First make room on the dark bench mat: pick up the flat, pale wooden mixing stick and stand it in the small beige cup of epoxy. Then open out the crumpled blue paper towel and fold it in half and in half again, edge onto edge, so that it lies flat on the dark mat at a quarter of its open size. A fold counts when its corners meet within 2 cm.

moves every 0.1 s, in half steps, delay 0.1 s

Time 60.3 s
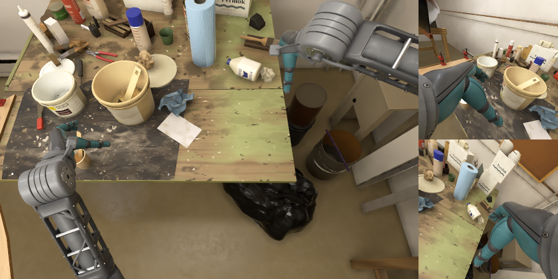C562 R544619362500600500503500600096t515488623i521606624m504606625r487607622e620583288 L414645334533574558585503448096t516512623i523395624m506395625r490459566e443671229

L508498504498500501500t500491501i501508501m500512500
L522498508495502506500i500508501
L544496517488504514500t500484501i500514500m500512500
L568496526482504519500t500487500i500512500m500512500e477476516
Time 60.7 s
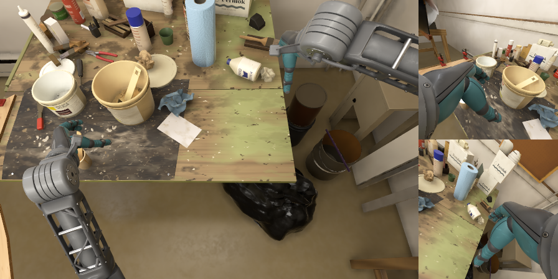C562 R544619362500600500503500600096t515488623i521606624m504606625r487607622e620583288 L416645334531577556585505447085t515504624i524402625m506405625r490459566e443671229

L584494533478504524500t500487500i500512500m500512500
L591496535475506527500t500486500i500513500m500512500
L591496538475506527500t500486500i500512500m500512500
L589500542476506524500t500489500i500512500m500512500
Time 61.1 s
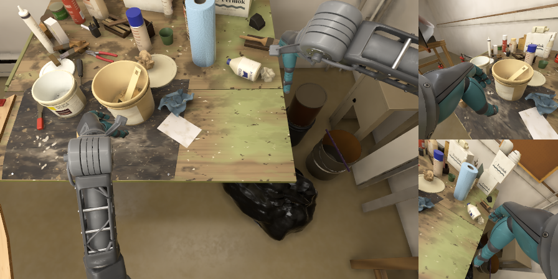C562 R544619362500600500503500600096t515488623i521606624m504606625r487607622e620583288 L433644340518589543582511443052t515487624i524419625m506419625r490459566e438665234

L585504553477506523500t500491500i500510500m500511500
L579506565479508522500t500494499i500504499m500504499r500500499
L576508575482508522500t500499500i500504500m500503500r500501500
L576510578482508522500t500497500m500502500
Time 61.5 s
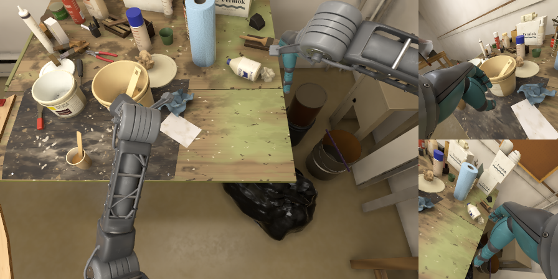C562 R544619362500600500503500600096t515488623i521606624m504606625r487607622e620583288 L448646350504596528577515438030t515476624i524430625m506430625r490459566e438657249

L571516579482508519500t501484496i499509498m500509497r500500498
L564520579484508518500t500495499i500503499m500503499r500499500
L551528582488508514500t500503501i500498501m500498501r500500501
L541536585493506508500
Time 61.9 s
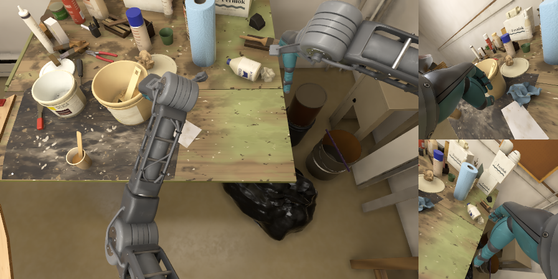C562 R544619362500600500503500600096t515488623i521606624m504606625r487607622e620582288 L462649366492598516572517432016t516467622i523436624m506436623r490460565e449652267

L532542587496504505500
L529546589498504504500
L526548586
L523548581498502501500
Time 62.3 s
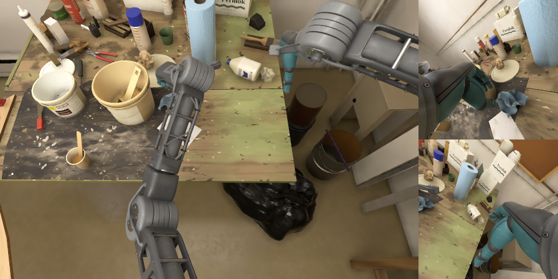C562 R544619362500600500503500600096t515488623i521606624m504606625r487607622e620583288 L468657383489599513569517430027t515474624i523432626m506432625r490460566e461648278

L518550565498502501500
L509550544
L501548524
L496538511
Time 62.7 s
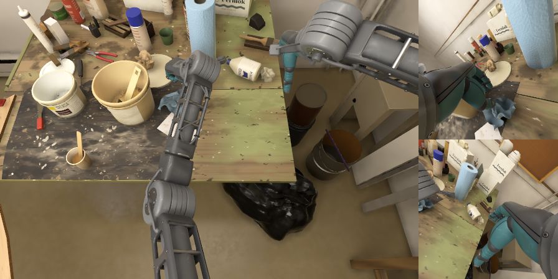C562 R544619362500600500503500600096t515488623i521606624m504606625r487607622e620583288 L471667395488599512568517429027t515474624i523432626m506432625r490460566e471643284

L498524504
L498510501
hold
hold
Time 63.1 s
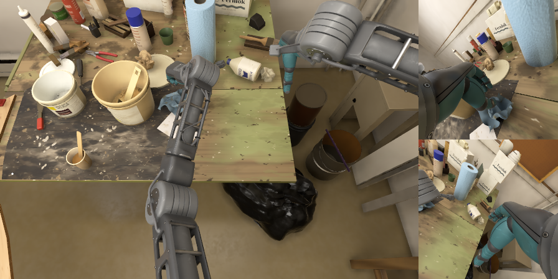C562 R544619362500600500503500600096t515488623i521606624m504606625r487607622e620583288 L471671396488599512568517429027t515474624i523432626m506432625r490460566e472644284

hold
L500510500
L498518501
L497530502
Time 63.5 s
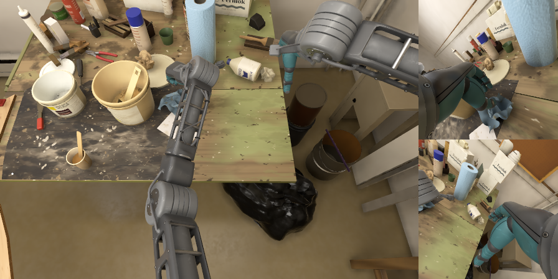C562 R544619362500600500503500600096t515488623i521606624m504606625r487607622e620583288 L471672396488599512568517429027t515474624i523432626m506432625r490460566e472644284

L496536505
L495540506
L495540506t500494500i500506500m500505500
L495536504
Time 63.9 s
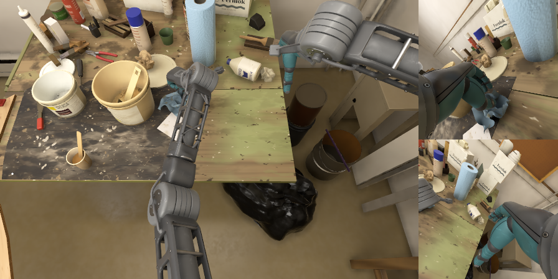C562 R544619362500600500503500600096t515488623i521606624m504606625r487607622e620583288 L470679397488599512568517429027t515474625i523432626m506432625r490460566e473646284

L497532502t500494500i500507500m500505500
L497520502t500495500i500507500m500505500
Lt500496500i500507500m500505500
Lt499495500i500507499m500505500
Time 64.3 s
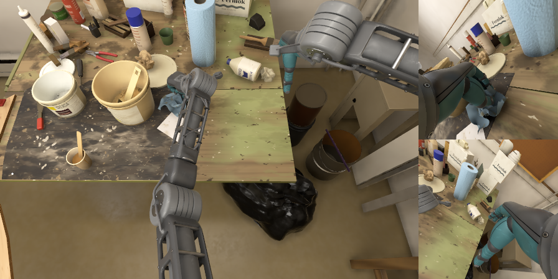C562 R544619362500600500503500600096t515488623i521606624m504606625r487607622e620583288 L469685397488599512568517429012t516467625i524441626m506439625r490460566e474647284

L500500500t499495500i500507499m500505500
Lt500495500i500506500m500505500
Lt500495500i500505500m500505500
Lt500495500i500506499m500505500
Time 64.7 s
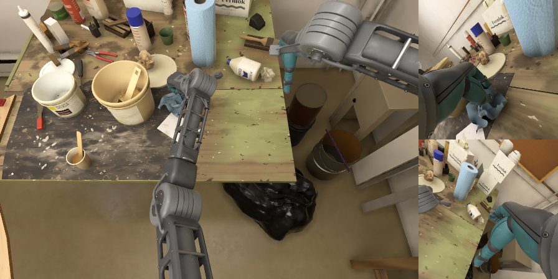C562 R544619362500600500503500600096t515488623i521606624m504606625r487607622e620583288 L469685397488599512568517429000t515462625i524448626m506445626r490460566e474647284

Lt500493499m500506499
L500496500t500492499m500506499
L500490500t500495498i499502499m500502498e493494501
L502478499t501489496i498505498m500505497r500500499e491492502
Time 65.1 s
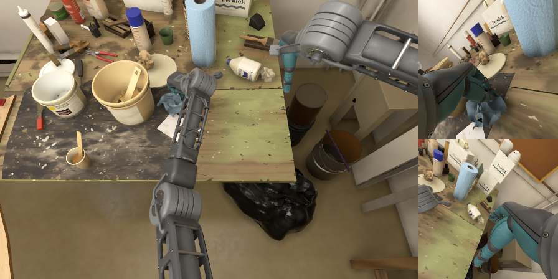C562 R544619362500600500503500600096t515488623i521606624m504606625r487607622e620583288 L469684397488599512568517429000t515461626i525449626m506448627r490460566e474647284

L503466498t501484494i497509497m500508496r500500497e490492500
L510456490t502481493i496510496m499509496
L515454483r500500497
L516462482r500500497
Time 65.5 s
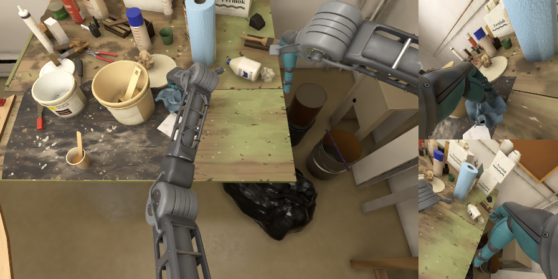C562 R544619362500600500503500600096t515488623i521606624m504606625r487607622e620583288 L471676396488599513568517429000t514460625i524450626m506449626r490460563e472646284

L515470486r500500497
L509484493r500500497
Lr500500497
L500500500
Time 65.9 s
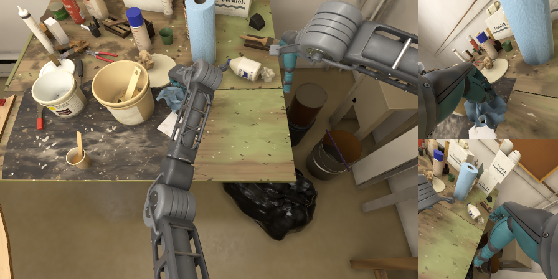C562 R544619362500600500503500600096t515488623i521606624m504606625r487607622e620583288 L473672394488599513568517429000t514460625i524450626m505449626r490460560e471646283

Lr500499498
Lr500499498
hold
Lr500499499
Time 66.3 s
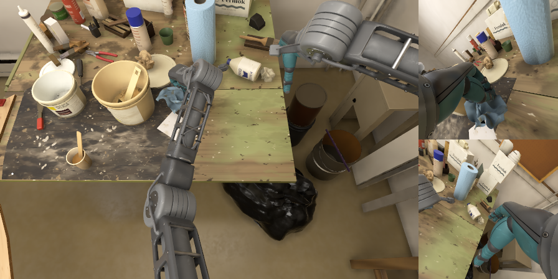C562 R544619362500600500503500600096t515488623i521606624m504606625r487607622e620583288 L473672394488599512568517429000t514460625i524450626m505449626r490459557e471646283

hold
R495502496498500504500 Lr500498499
R484508492495500514500
R473514488491502525500e512510503
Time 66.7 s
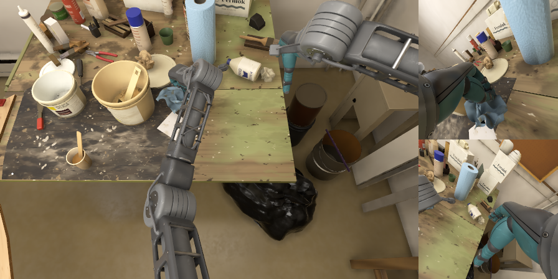C562 R543619361498600499503501600096t515488623i521606624m504606625r487607622e620583288 L473672394488599512568517429000t514460625i524450626m505449626r490457556e471646283

R462516481486504534500e517512502
R453514473482506545500e521514504
R443512466475508555500e526522505
R437504458469512565500e528524506
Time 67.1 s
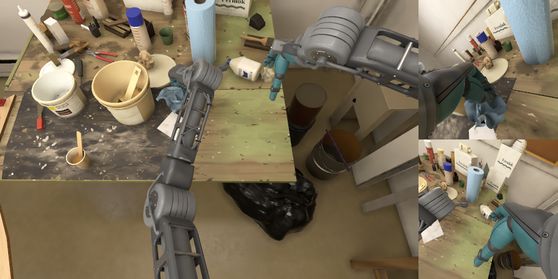C562 R534622357472596490505511599096t515488623i521606624m504606625r487607622e623585289 L473672394488599512568517429000t514460625i524450626m505449626r490457556e471646283

R433492453460516572500e534530504
R432476449452520578500e535532503
R439460451442524585500e542540502
R449442454432528591500e544540501
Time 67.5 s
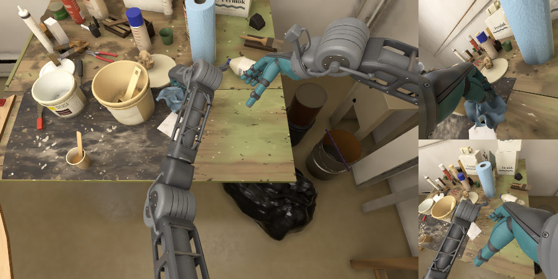C562 R519618347428565473503541591096t515488623i521606624m504606625r487607622e629590289 L473672394488599512568517429000t514460625i524450626m505449626r490457556e471646283

R463424463421532594500e546544500
R483410475411534594500e552550495
R507402492400536596500e551550493
R533404513390536596500e553554489
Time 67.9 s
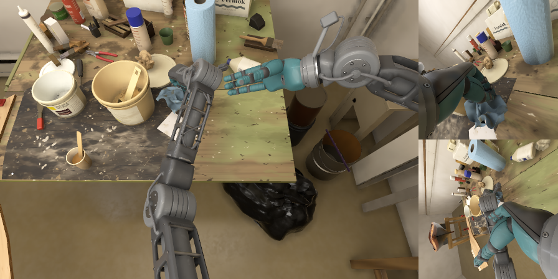C562 R511600340403492478480578559096t515488623i521606624m504606625r487607622e638599289 L473672394488599512568517429000t514460625i524450626m505449626r490457556e471646283

R559414533383536597500e552552485
R581430548379534595500e556550481
R599456562374532596500e556554477
R613486570371530595500e552556475
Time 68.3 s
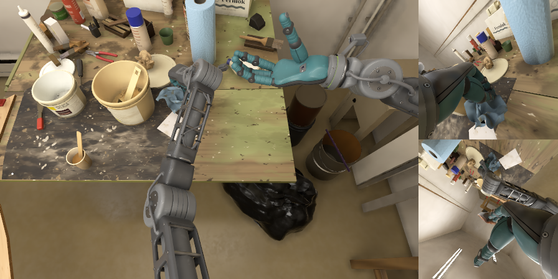C562 R525582349431436533433574503096t515488623i521606624m504606625r487607622e649608286 L473672394488599512568517429000t514460625i524450626m505449626r490457556e471646283

R623516569373528594500e549554472
R627550566372530592500e551550468
R629576552375530593500e553544464
R616598531382530587500e544540466
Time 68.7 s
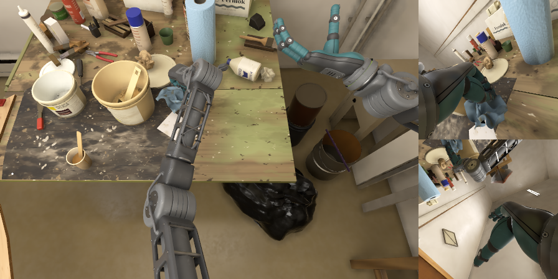C562 R551588364482464592402507483096t515488623i521606624m504606625r487607622e659617281 L473672394488599512568517429000t514460625i524450626m505449626r490457556e471646283

R607612513389532582500e545536463
R596620493394536575500e540532464
R587624475400538567500e537528463
R576620458408538561500e533524464
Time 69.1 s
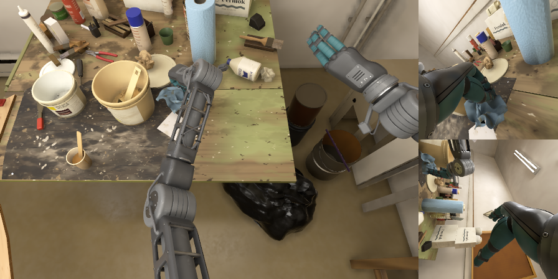C562 R573613366505536593415452523096t515488623i521606624m504606625r487607622e668625273 L473672394488599512568517429000t514460625i524450626m505449626r490457556e471646283

R565614447417538552500e531518465
R556604439423538545500e528514468
R550592433431538536500e523512472
R542578434439536530500e523506474
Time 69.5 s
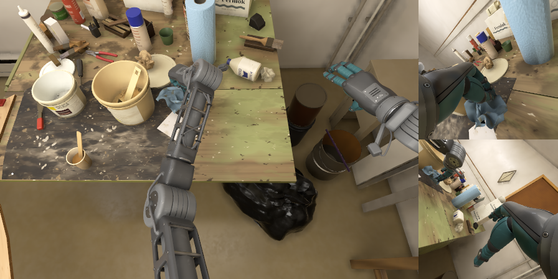C562 R586637353503581558446453570096t515488623i521606624m504606625r487607622e674629266 L473672394488599512568517429000t514460625i524450626m505449626r490457556e471646283

R536566436447532523500e518506478
R529554442456526519500e517504479
R522542450464522513500e511506484
R516530462473518508500
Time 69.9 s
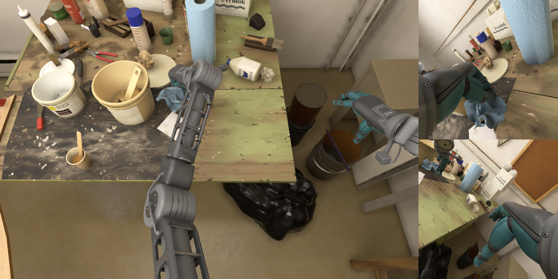C562 R592650339497596527469473591096t515488623i521606624m504606625r487607622e679631261 L473672394488599512568517429000t514460625i524450626m505449626r490457556e471646283

R510520474482512504500
R506510485491506502500
hold
hold
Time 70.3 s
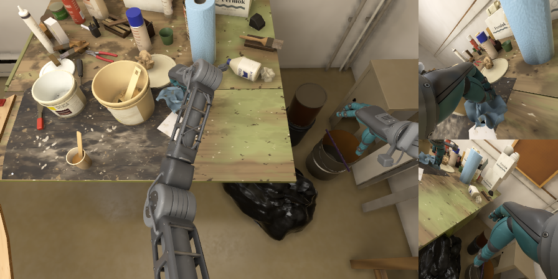C562 R594654334496598517477483596096t515488623i521606624m504606625r487607622e680631259 L473672394488599512568517429000t514460625i524450626m505449626r490457556e471646283

hold
hold
Ri501500500r500495501
Rm501500500r500472499
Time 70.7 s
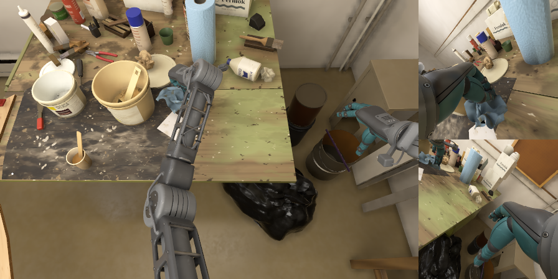C562 R594654334496598517477483596096t515488623i521606624m504606625r487606622e680631259 L473672394488599512568517429000t514460625i524450626m505449626r490457556e471646283

Ri502500500m502500500r501440477
Rr502442452
Rr505467448
Rr502493468
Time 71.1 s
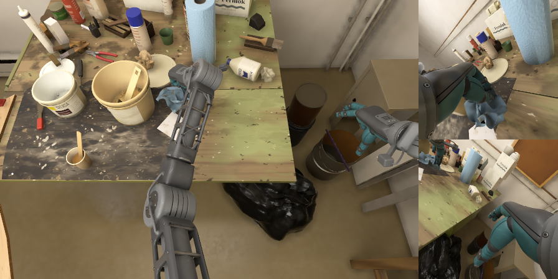C562 R594654334496598517477483596096t515488623i523606624m506606625r490542587e680631259 L473672394488599512568517429000t514460625i524450626m505449626r490457556e471646283

Rr500499491
Rr500500497
Rt500509501i501487501m500490500 L505500496500502500500
Rt500512501i501485501m500488500 L519498488500506500500
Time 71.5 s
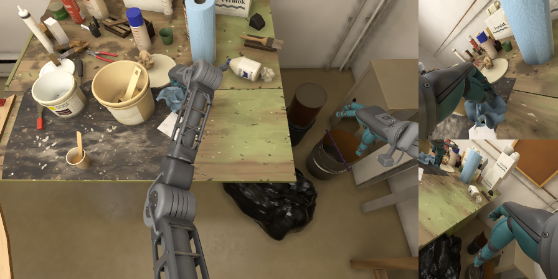C562 R594654334496598517477483596096t515488623i523605624m506606625r490540567e680631259 L473672394488599512568517429000t514460625i524450626m505449626r490457556e471646283

Rt500513501i500487500m500488500 L538496478500510500500
Rt500512500i500489500m500488500 L563496464500516500500
Rt500513500i500488500m500488500 L581494454500522500500
Rt500512500i500488500m500488500 L589494448498524501500
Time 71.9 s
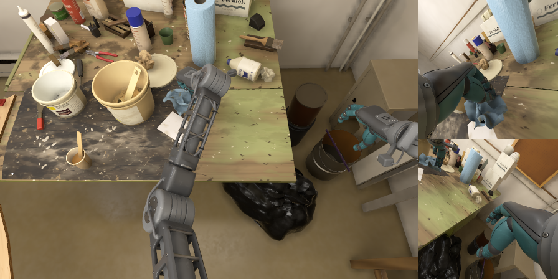C562 R594654334496598517477483596068t515505624i524586625m506589625r490540566e680631259 L482671388489598514562517423000t514460625i524450626m505449626r490457556e470649281

Rt500512500i500488500m500488500 L591494447498526501500
Rt500510500i500489500m500488500 L588498444500526500500e493528478
Rt500509500i500495500m500489500 L584502439500526500500e489526476
Rt500508500i500496500m501495500 L579506436499526498500
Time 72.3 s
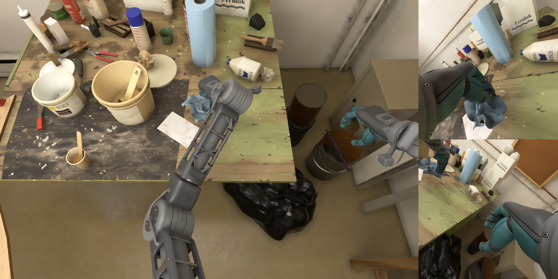C562 R594654334496598517477483596039t515519624i524571625m506574625r490540566e680631259 L500670377491598516547518414000t514460625i524450626m505449626r490457556e469656276

Rt500503500m501496500 L580508433499526498500
Ri500499500m500499500 L580510433499526498500
Rt500504499i500497499m500496499r500500499 L581510434500526500500
Rt500502500i500499500m500499500r500501500 L580510433498526501500
